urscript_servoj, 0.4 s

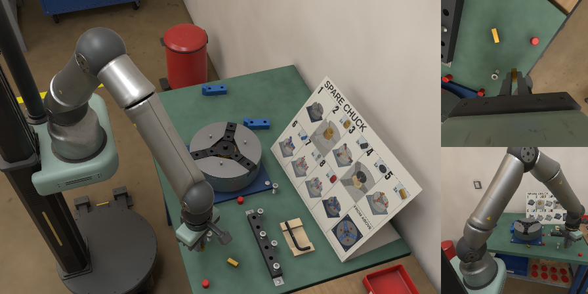R joints 57 32 -4 106 3 42 -7, 288 -436 69, 0 0 -100, -83 -56 0, 11. Torso joints 540. Base. Camera 155 -967 1140, 21 59 -78, 95 -31 1
servoj([1.0029, 0.5505, -0.0637, 1.8573, 0.0512, 0.7302, -0.1151])
rq_move(230)
set_torso([0.540])
set_base([0.000, 0.000, 0.0000])

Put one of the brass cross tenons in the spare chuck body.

servoj([0.7777, 0.3666, -0.1230, 2.0327, 0.0587, 0.7424, 0.2660])
rq_move(255)
set_base([0.000, 0.000, -0.0002])
